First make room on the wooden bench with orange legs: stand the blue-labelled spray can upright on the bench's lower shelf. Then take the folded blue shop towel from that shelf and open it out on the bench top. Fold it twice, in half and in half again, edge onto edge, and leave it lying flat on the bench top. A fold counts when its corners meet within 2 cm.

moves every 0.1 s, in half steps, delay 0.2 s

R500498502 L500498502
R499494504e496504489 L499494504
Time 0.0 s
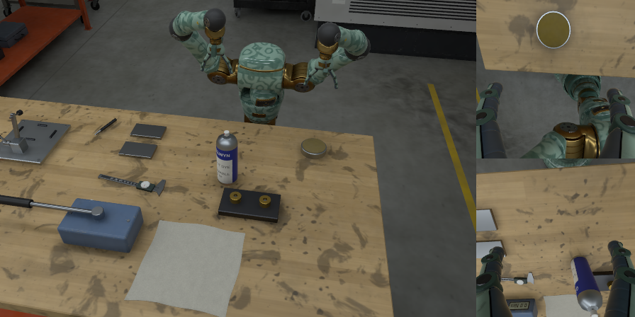C542 R482671549501600500599499483083t500451596i500549597e450656596 L567675532500600500401500517083t500550596i500451597e603663574

R499484504e486508475 L499484504e498486500
R499472504498500500500e486498473 L499472504e498474500
R499460504e496476485 L499460504498500500500e496462501
R501450506e505462495 L499448506e492456501
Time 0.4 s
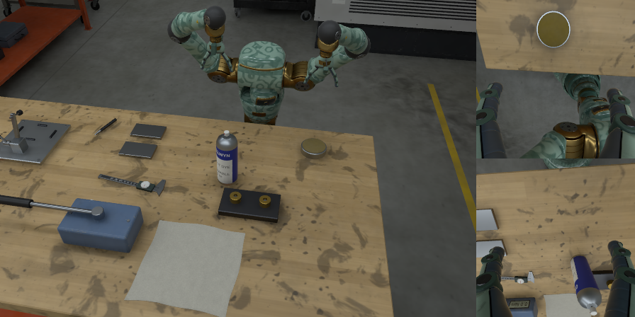C542 R482669549501600500599499483083t500450596i500549597e448656593 L567673532500600500401500517083t500550596i500451597e603661575

R501448504e510456500 L499446504e490454498
R500450502e510454502 L500450502e492454501
R500454502e506456501 L500456502e494456499
R500458502e504460499 L500458502e496458499
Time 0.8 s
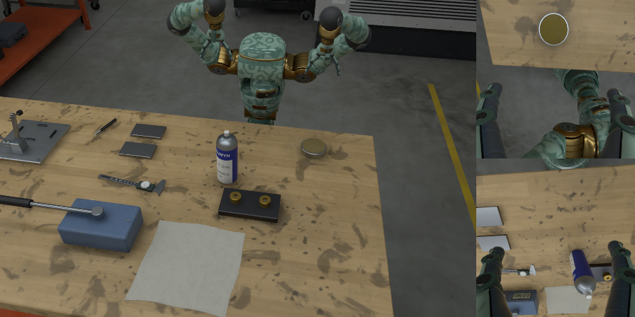C542 R483660550501600499599499483083t500450596i500549597e449649592 L567663533500600499401500517083t500550596i500451597e601652575

R500460502e504460499 L500458502e496460499
R500460502e504460501 L500458502e496460499
R500458502e504460499 L499458504e496460499
R500456502e504460499 L499458504e494458499
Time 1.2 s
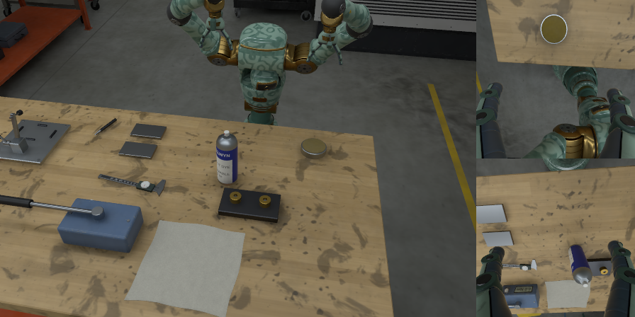C542 R483650549501600500599499483083t500450596i500549597e450640593 L567654533500600499401500517083t500550596i500451597e601643576

R497458504e504460499 L500458502e494458499
R498460502e504460499 L500458502e494460497
R500460502e505460497 L500460502e496460497
R500464502e501462496 L500464502e498462498
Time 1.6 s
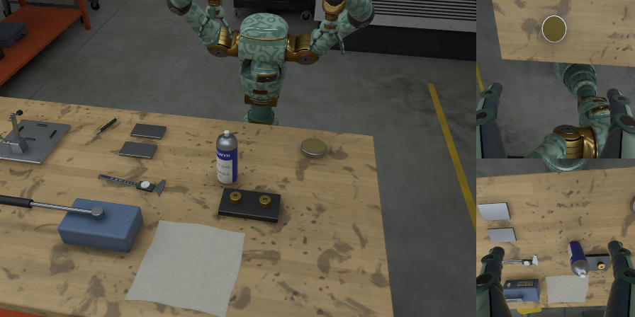C542 R482640549501600500599499483083t500450596i500549597e450631594 L567644533500600499401500517083t500550596i500451597e600634576

R500474502e496466497 L500474500e501466496
R500488502e498480498 L500488500502500500500e501480496
hold
hold
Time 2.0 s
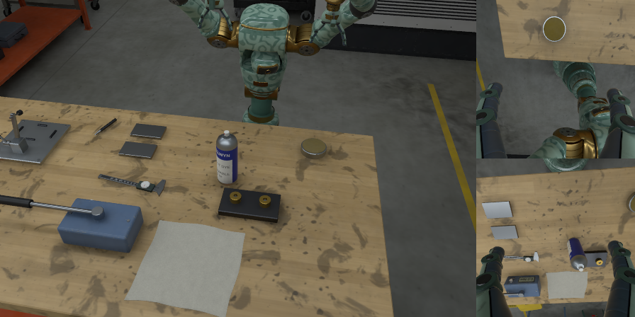C542 R482634549500600500599499483083t500450596i500549597e450622594 L567638532500600499401500517083t500550596i500451597e601626576

hold
R499496504500500500500
hold
E488508
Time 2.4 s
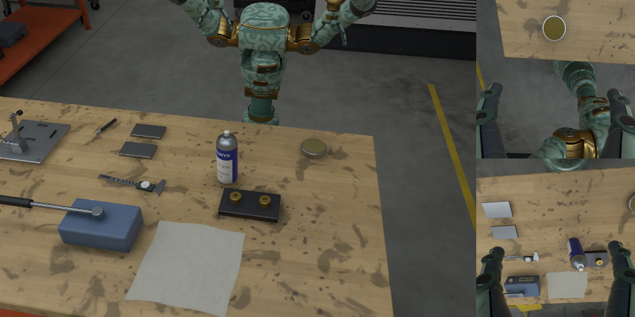C542 R482634549501600500599499483083t500450596i500549597e450622594 L567638532500600500401500517083t500550596i500451597e601625576

E462525
E432544
L498498504 E414556
E418554
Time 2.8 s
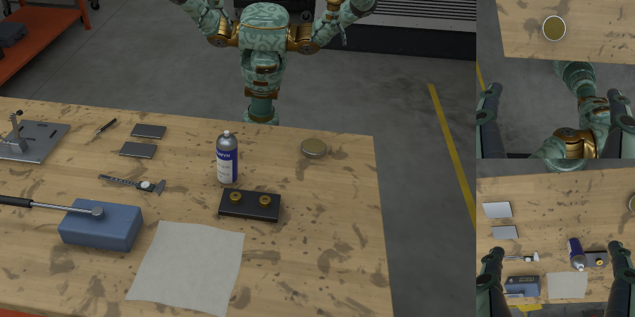C542 R482634549500600500599500483083t500450596i500549597e450622594 L567638532500600500401500517083t500550596i500451597e601625576

E443537
hold
hold
hold
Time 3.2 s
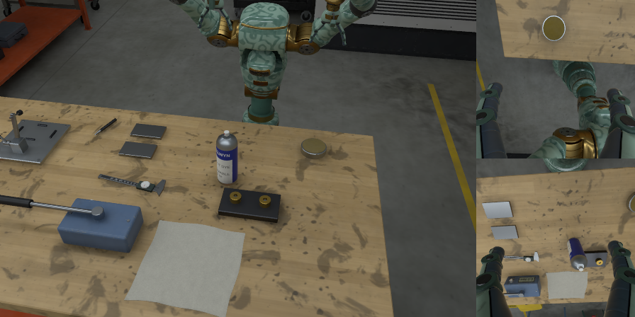C542 R482634549501600500599499483083t500450596i500549597e450622594 L567638532500600500401500517083t500550596i500451597e601625576

hold
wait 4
L496500501498504500500
L493504498499508502500
L488508495499510502500e497512482
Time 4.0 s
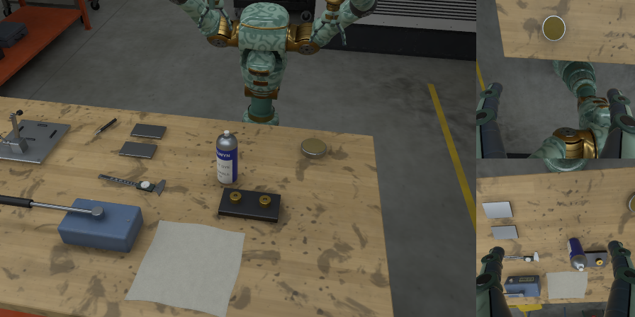C542 R482634549501600500599499483083t500450596i500549597e450622594 L567638532500600500402500517083t500550596i500451597e601625576

L485512491499514504500e496516476
L483514490500518506500e496518476
L479516489500520508500e497520474
L476518488498524509500e496524470
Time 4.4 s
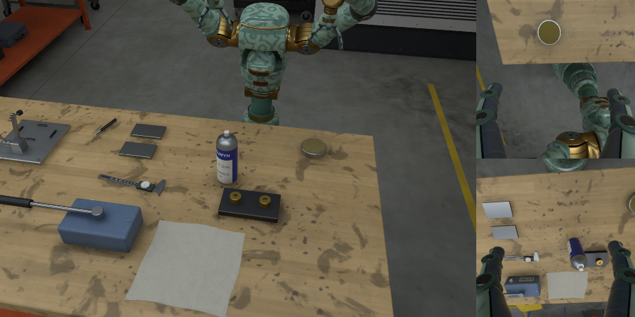C542 R482634549501600500599499483083t500450596i500549597e450622594 L564640530498600499403498525083t500550596i500451597e601627574

L473520484497526511500e498530468
L473522482496528516500e497536466
L473524482494530518500e500540467
L475526482495530520500e502546468
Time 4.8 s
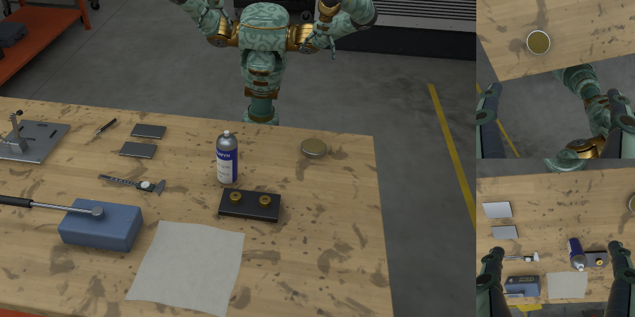C542 R482634549500600500599499483083t500450596i500549597e450622594 L558644526489599499410491543083t500550596i500451597e600632568

L479526481493530522500e502550467
L480526480490530525500e504556468
L484524479489528528500e505560472
L492524477487524530500e506564474
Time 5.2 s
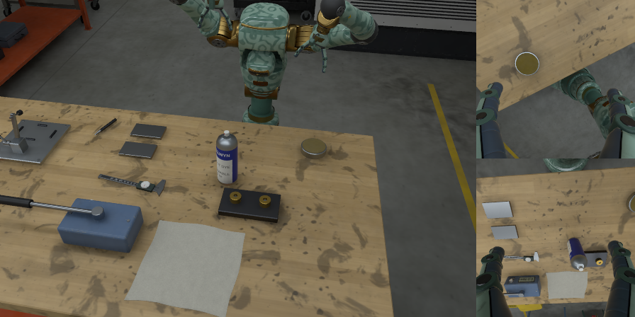C542 R482634549501600500599499483083t500450596i500549597e450622594 L554649522476597499423482561083t500550596i500451597e601642561

L502526475485522531500e509570479
L509526473483518531500e511570485
L519524470481514532500e513572493
Re505502495 L529526470479508532500e514574498
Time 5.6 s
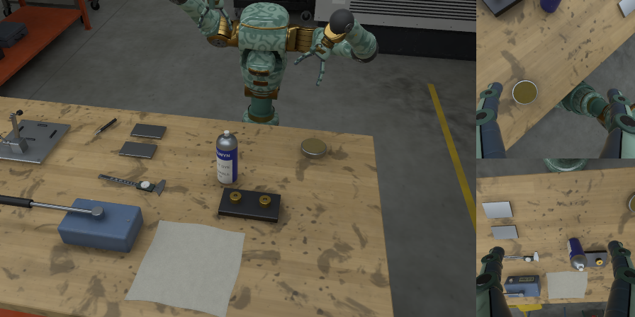C542 R482634549501600500599499483083t500450596i500549597e450622594 L552656516452588496443473578083t500550596i500451597e603655556

L543528468477502531500e518576508
L558530469474496527500e520574513
L567534470471494524500e522570521
L574540475469492516500e522568527
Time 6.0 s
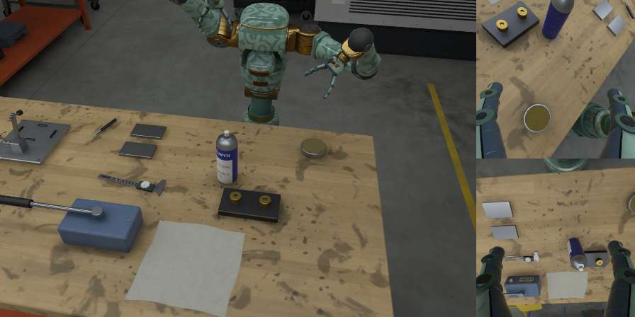C542 R482634549501600500599499483083t500450596i500549597e450622594 L559662508433573485453475584083t500550596i500451597e607671556

L577550478467490507500e518568530
L575564485464492497500e513572534
L570574490464498487500e512568538
L565582498463502477500e509564543
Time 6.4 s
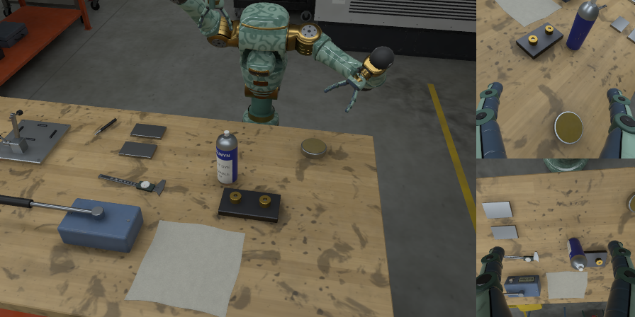C542 R483634549500600500599499483083t500450596i500549597e450621594 L574670503428561467450488586083t500550596i500451597e612686562

L566588506462506466500e508562547
L568590515465506460500e508558554
L572588523468506457500e509552558
L578582531473506451500e510544563
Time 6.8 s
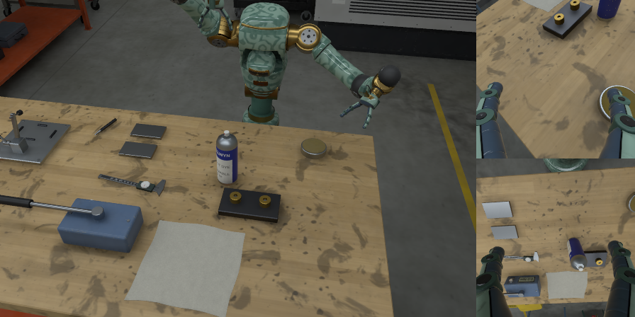C542 R483634549500600500599499483083t500450596i500549597e450621594 L591690502440561449453524585083t500550596i500451597e615701572

L583576541476508446500e511536565
L587566548481508443500e512528569
L589558556487508441500e512520569
L588548560491510440500
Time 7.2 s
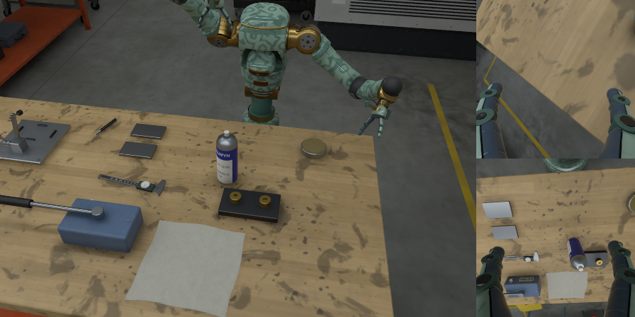C542 R483634549500600500599500483083t500450596i500549597e450621594 L609708508461569439472555579083t500550596i500451597e617711586

L587538564495512439500
L585528567499512438500
L582518570503512439500
L576506569507512440500
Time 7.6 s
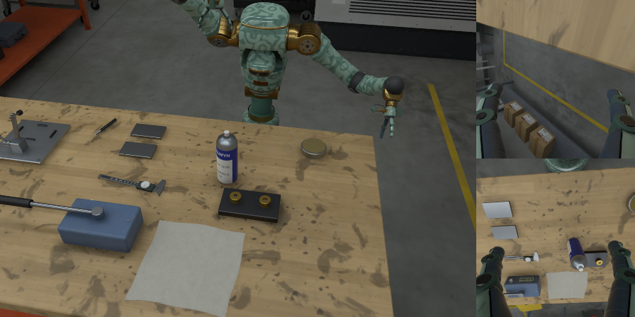C542 R483634549500600500599500483083t500450596i500549597e450621594 L629718521489576436505564576083t500550596i500451597e619714601

L571498566510512444500e513482557
L564492564513514447500e514476554
L557484560516514448500e510476547
L551480555515512453500e507478542
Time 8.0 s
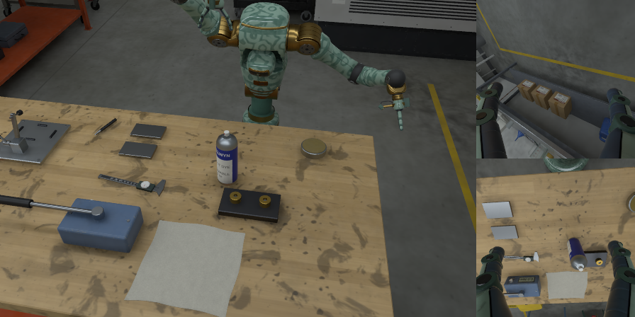C542 R483634549500600500599500483083t500450596i500549597e450621594 L646719536518579441538550578083t500550596i500451597e621712615

L545478548514512459500e505480536
L538476544515510463500e506480531
L530476538514508467500e505480528
L524478531513508472500e504482522
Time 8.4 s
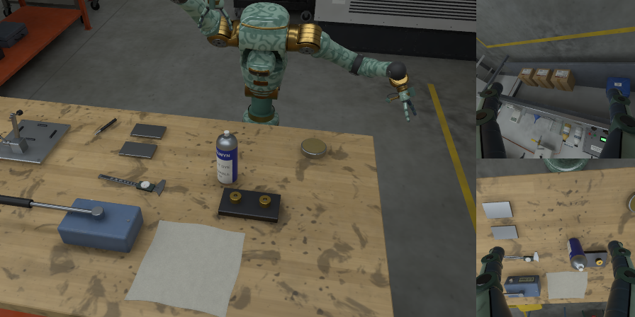C542 R483634549500600500599500483083t500450596i500549597e450622594 L657715547538576447558524577083t500550596i500451597e622707625

L519478526510508477500e503484518
L514482521508506482500
L510488514505502488500
L504492509504500493500
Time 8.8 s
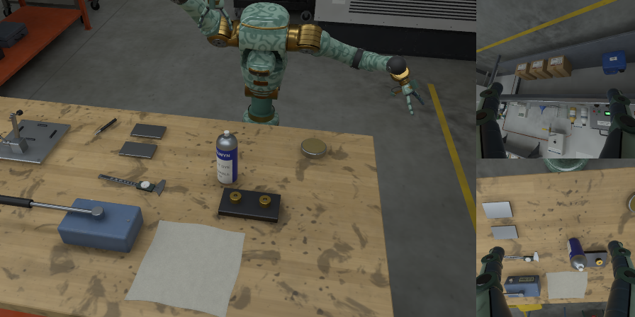C542 R483634549500600500599500483083t500450596i500549597e450622594 L662711554550572452566505575083t500550596i500451597e623704630

hold
hold
hold
hold
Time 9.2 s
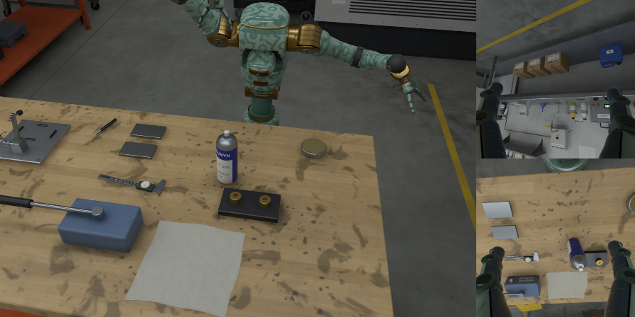C542 R483634549500600500599500483083t500450596i500549597e450622594 L664710555553571453566500575083t500550596i500451597e623703631

hold
L497496503
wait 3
R498502500
R499508494500498500500
R498520484498496500500e496514483
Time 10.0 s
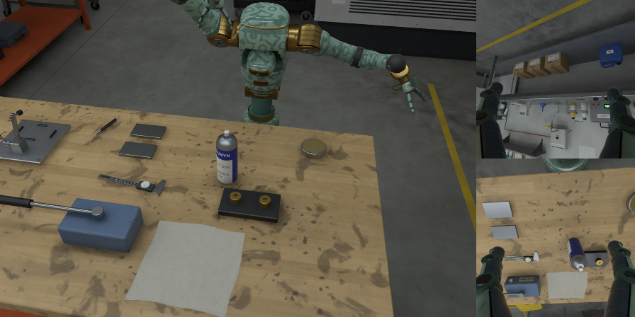C542 R483634549500600500599500483083t500450596i500549597e450622594 L663710555553571453566500575083t500550596i500451597e623703631

R499534471494492500500e489524474
R499548457490490501500e487534464
R501562448487486499500e485544458
R503574441483482498500e482556455
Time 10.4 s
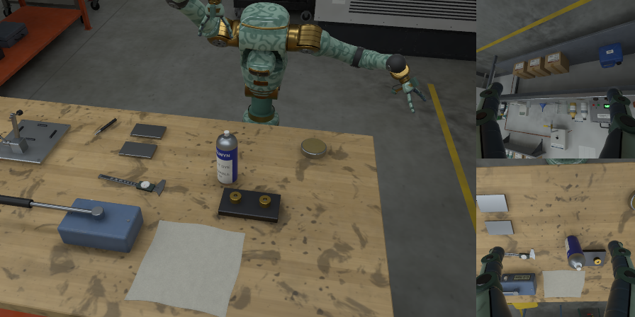C542 R483640544500600497599499487083t500450596i500549597e449624591 L663710555553571453566500575083t500550596i500451597e623703631

R506584436481480497500e480566454
R508590434476480496500e480576454
R510592435472478495500e477586460
R513590439467478492500e479592466
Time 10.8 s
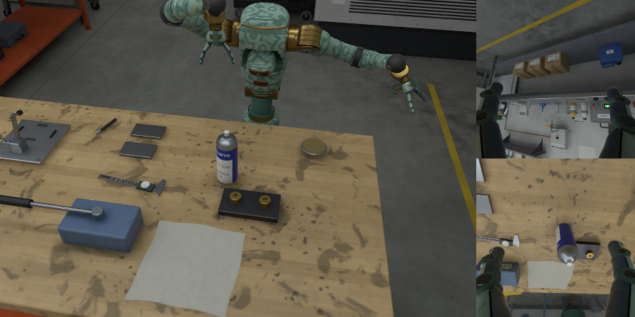C542 R484657530503599485600497501083t500450596i500549597e445636581 L663710555553571453566500575083t500550596i500451597e623703631

R512586443465480491500e478598477
R510580450462482489500e480602485
R505570457462484489500e482600494 Le501498498
R501560465460486490500e486596502
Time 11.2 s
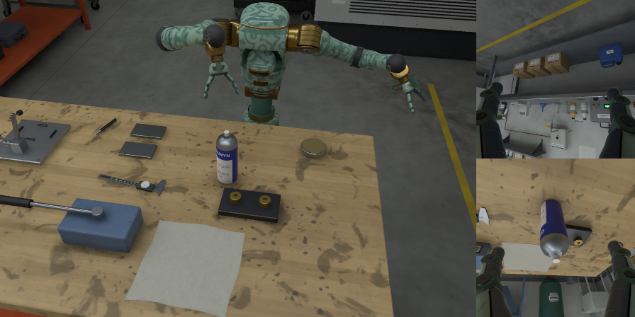C542 R488676516513592463598493517083t500450596i500549597e441655574 L663710555553571453566500575083t500550596i500451597e623703631

R497550472461490492500e487592512
R493542479464492495500e490582517
R490532486466494496500e491570521
R488524493468498498500e491560523
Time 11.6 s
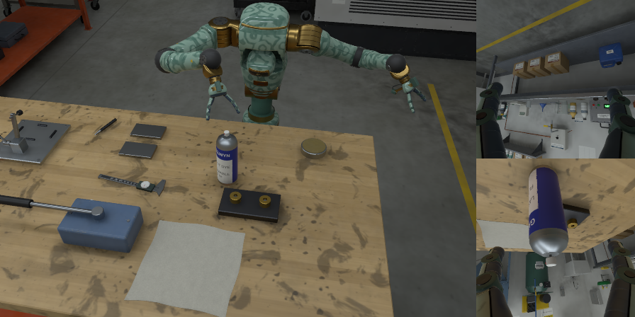C542 R488688507523577440596493528083t500450596i500549597e437676575 L663710555553571453566500575083t500550596i500451597e623702631

R489518497475500500500e495548520
R489512499482500501500e496536517
R490508501487500499500e497524513
R494504501492500500500e498516509
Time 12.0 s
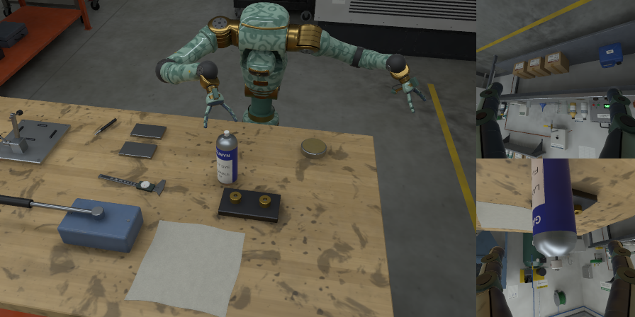C542 R486693505525563426595499531083t500450596i500549597e435689579 L663710555553571453566500575083t500550596i500451597e623702631

hold
hold
hold
hold
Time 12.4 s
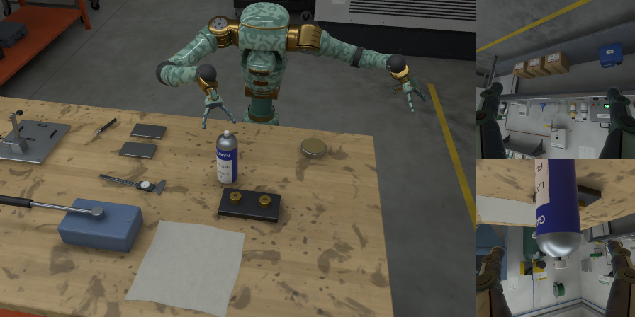C542 R485694505525559423595500531083t500450596i500549597e435693581 L663710555553571453566500575083t500550596i500451597e623702631

R499498504
R497498505
R497498505
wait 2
R499498502
Re510516498
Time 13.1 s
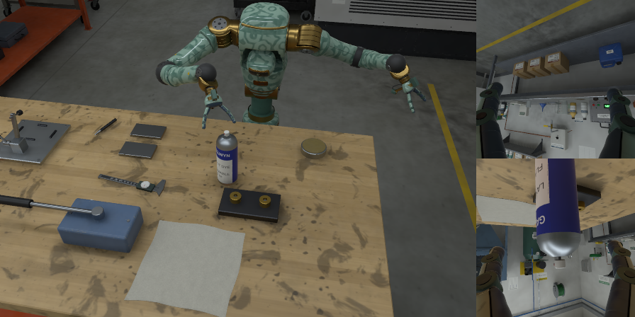C542 R485694505525559423595500531083t500450596i500549597e435693581 L663710555553571453566500575083t500550596i500451597e623702631

Re525538494
R499498502e535552493
Re543556491
Re549554489
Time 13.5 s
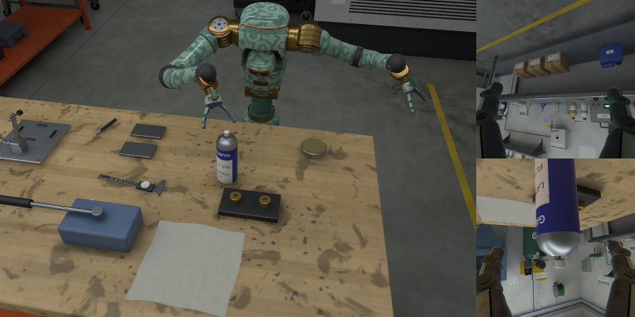C542 R485694505525559423595500531083t500450596i500549597e437697581 L663710555553571453566500575083t500550596i500451597e623702631

Re555552490
Re551542491
R497500503
hold
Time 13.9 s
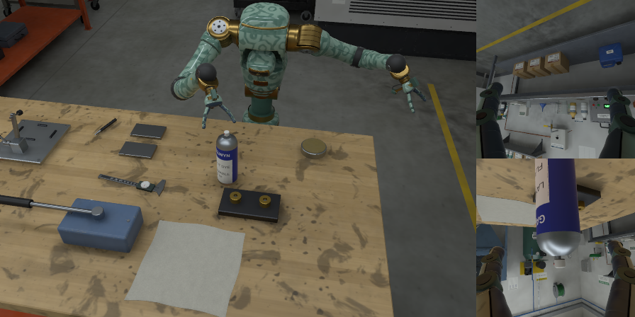C542 R485694505526559423595500532083t500450596i500549597e447708579 L663710555553571453566500575083t500550596i500451597e623702631

hold
hold
hold
R501502496
R503508489
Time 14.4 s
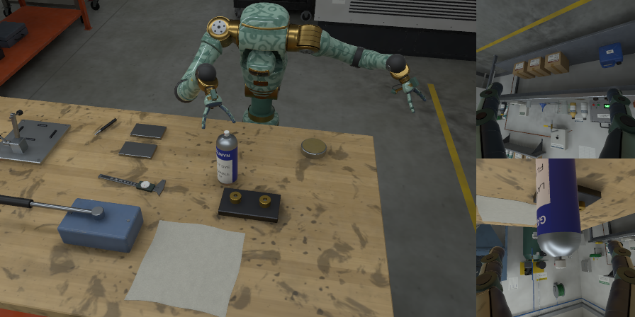C542 R485694505525559423595500531083t500450596i500549597e450711579 L663710555553571453566500575083t500550596i500451597e623703631

R507516480
R509524473
R510528466
R511528464
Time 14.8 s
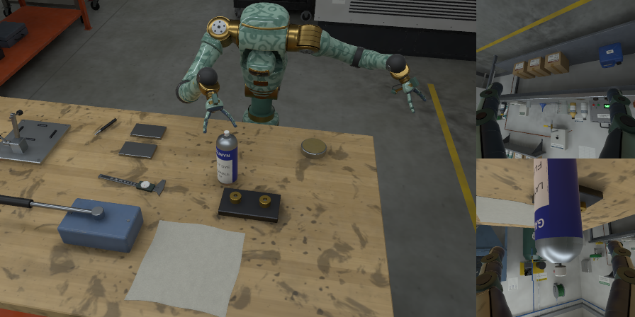C542 R487697501525559423595500531083t500450596i500549597e452711578 L663710555553571453566500575083t500550596i500451597e623703631

R511528464
R511530464
R510528466
R510524468
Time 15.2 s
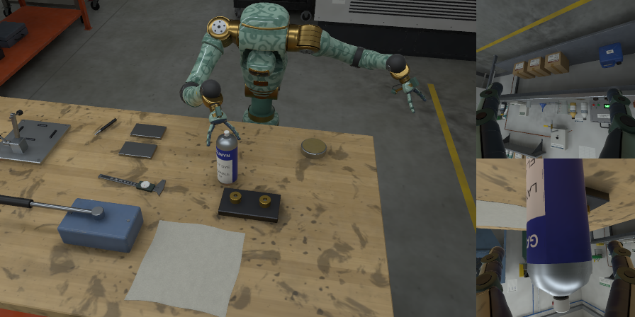C542 R489703493525559423595500531083t500450596i500549597e456711576 L663710555553571453566500575083t500550596i500451597e623703631

R507518478
R505512486
hold
R498500500
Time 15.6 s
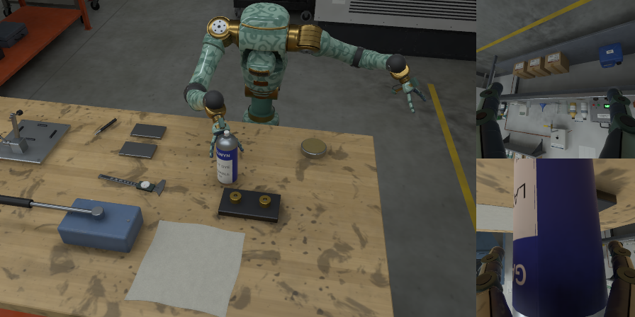C542 R492708487525559423595500531083t500450596i500549597e460711573 L663710555553571453566500575083t500550596i500451597e623703631

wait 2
Rt500504500i500495500
Rt500505500
Rt500505500
Rt500504500i500496500
Rt500504500i500496500
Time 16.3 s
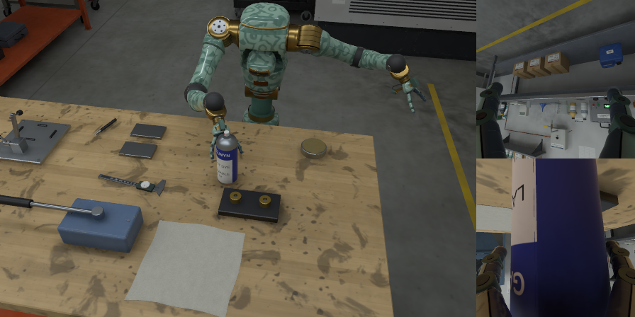C542 R492709486525559423595500531083t500453597i500546597e460711573 L663710555553571453566500575083t500550596i500451597e623703631

Ri500496500
Rt500503500i500496500
Rt500503500i500496500
Ri500496500
Ri500496500
Rt500497500i500496500
R499498502t500503500i500493500
Rt500515500i500477498
Rt500529497i500461490
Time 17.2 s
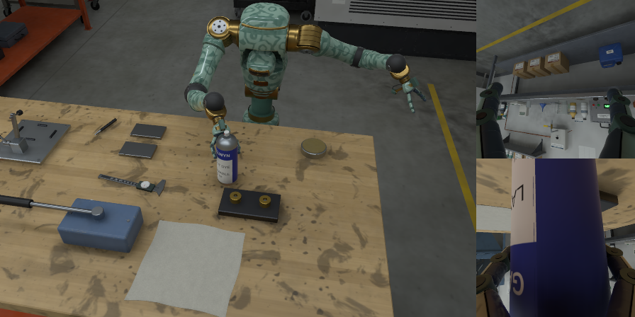C542 R492709486525559423595500531064t500461597i500537597e460711573 L663710555553571453566500575083t500550596i500451597e623703631

Rt500533493i500454482
Ri500454481
Rt500532490i500453477
Rt500531491i500452477
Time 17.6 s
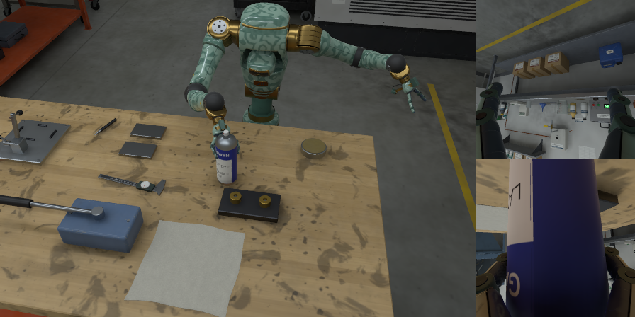C542 R492709486525559423595500531054t500468597i500533597e460711573 L663710555553571453566500575083t500550596i500451597e623703631

Rt500530491i500453478
hold
hold
R500490506
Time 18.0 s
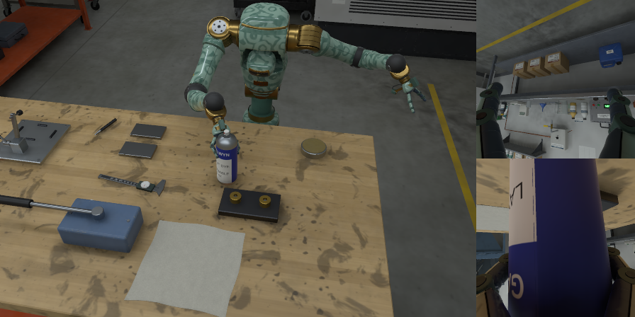C542 R492709486525559423595500531053t500469596i500533597e460711573 L663710555553571453566500575083t500550596i500451597e623703631

R500480508
R501466510500500500500e504492493
R499460513
R499462513
R499472511
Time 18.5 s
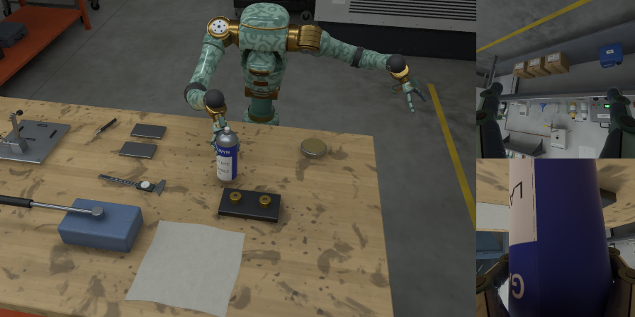C542 R492706487525559423595500531053t500469596i500533597e461710572 L663710555553571453566500575083t500550596i500451597e623703631

R500484506
R499492504
hold
hold
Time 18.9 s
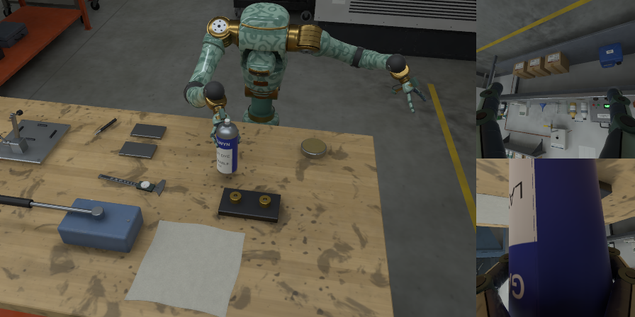C542 R492700489525559423595500531053t500469596i500533597e460708571 L663710555553571453566500575083t500550596i500451597e623703631

R483496513500506500500 L493502506t500496500i500506500
R463496526500514500500 L486508510500500502500t500488500i500512500
R437494543500522500500 L478516512501498504500t500488500i500512500
R417494556500530498500 L471522514503496503500t500490500i500511500
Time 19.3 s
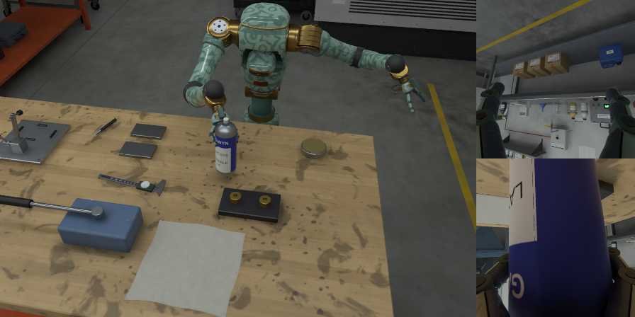C542 R490700490523559422596500528053t500469596i500533597e459709572 L663710555553571453566500575082t500547597i500454597e623703632

R403494564500536498500 L465526517503494503500t500493500i500511500
R398494568500538500500e456518553 L466528519503496505500t500494500i500511500
R396494568500538500500 L466528519503496505500t500495500i500511500
R396494568500540500500 L465528517503496505500t500495500i500510500
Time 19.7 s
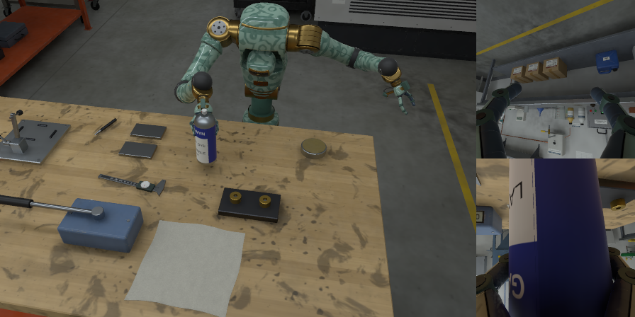C542 R471699502505559419600499506053t500469596i500533597e450712580 L656716558552573456564500577055t500534597i500468597e620705634

R396494568500540500500 L463528518503494505500t500494500i500505500
R396494568500538500500 L463528518503494505500t500492500i500504500
R396492568500538500500 L465530517503496505500t500492500
R398492568502538500500e470498553 L465530517505496505500t500498499i500509498
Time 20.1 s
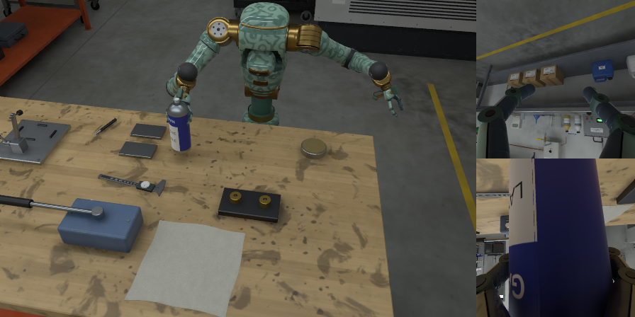C542 R448699516481559421597500477053t500469596i500533597e440714593 L649722561551577460561501579039t500528597i500478597e617708638

R398494568500538500500 L465528517505496505500t500488496i500522492
R400494569500538500500 L467528517503496505500t500498500i500499500
R405494574500538500500 L467530517503494505500
R412496583500538500500 L467530517503494505500
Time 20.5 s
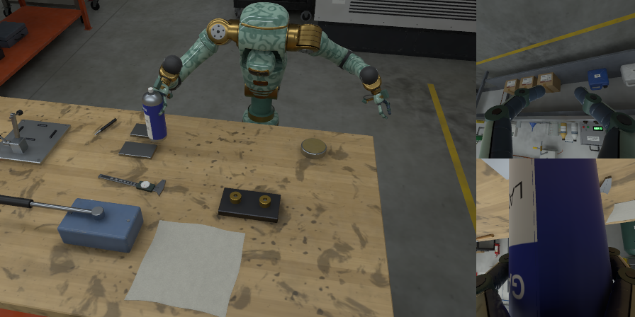C542 R425698530460559429587500450053t500469596i500533597e433714605 L641729565549580464559500581017t500518595i500491594e614710641

R423500592500536500500e495508561 L467530515503496505500i500494501
R433500600500534500500e505514561 L466532513503496505500
R438502605500534500500e511516559 L467534508501496504500
R439504607502534500500e514518556 L467534508501496504500
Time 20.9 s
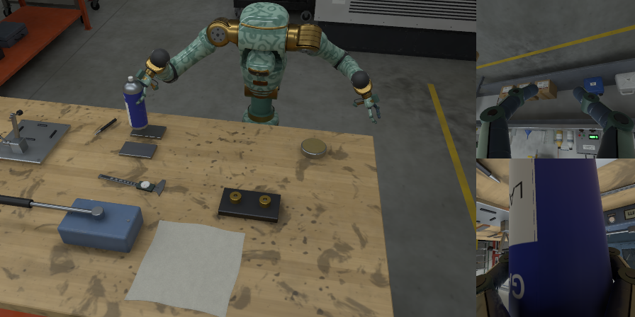C542 R407698548443559443570499429053t500469596i500533597e429713618 L634736568547582468556500583029t500520597i500480597e610712643

R439504607502534500500 L467534508503494505500
R439502607500534500500 L467534507503494505500
R439502607500532500500 L469534506501496504500
R439504607500532500500 L469534508501496504500
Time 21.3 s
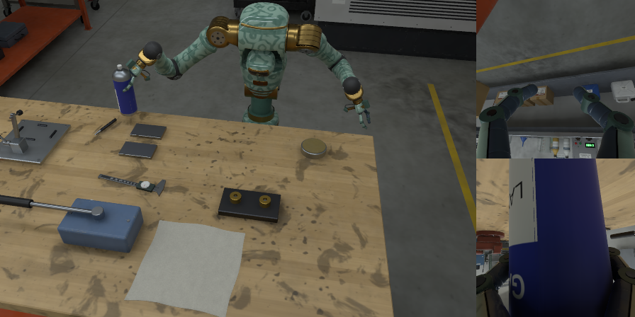C542 R392699571430559459550500414053t500469596i500533597e432717631 L626743569546584472552500585029t500520597i500480597e606716644

R439504607500534500500 L467534508503496505500
R440504604500534500500 L467534507503496505500
R444508601502532500500 L469534506501496506500
R448516594502528500500 L469534508501494506500
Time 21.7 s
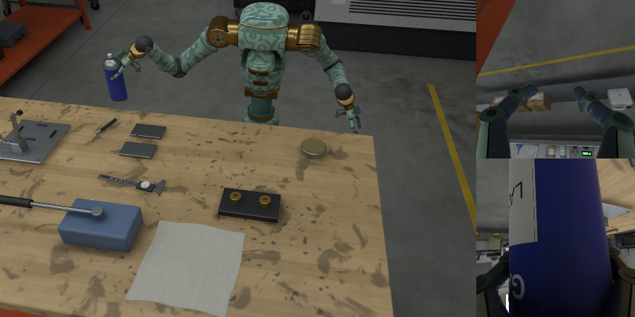C542 R378700593423559477528499404053t500469596i500533597e436720639 L619751571544586475550500587029t500520597i500480597e602719644

R459540573500516502500 L467534508503496505500
R475570548 L469534506503496503500
R490596525500496500500 L469534506503496503500
R499612511500488500500 L469534506501494506500
